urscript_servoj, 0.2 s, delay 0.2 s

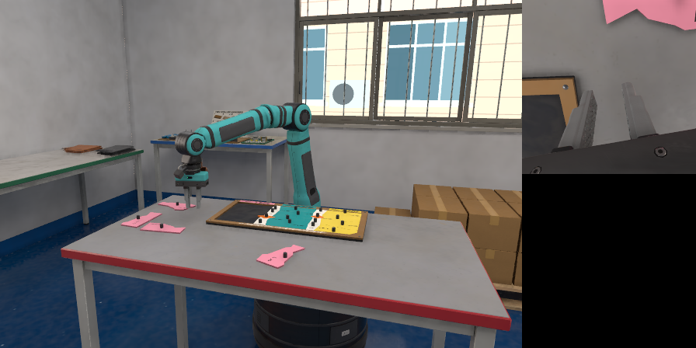R joints 29 7 95 0 78 140, 642 -319 70, -1 1 -100, 18 -98 -1, 28. Base. Camera 1852 340 477, -93 -31 -21, -31 95 0
servoj([0.5039, 0.1195, 1.6585, 0.0067, 1.3699, 2.4505])
rq_move(189)
set_base([0.000, 0.000, 0.0000])

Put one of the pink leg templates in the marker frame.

servoj([0.6476, 0.2797, 1.4600, -0.0003, 1.4036, 2.3170])
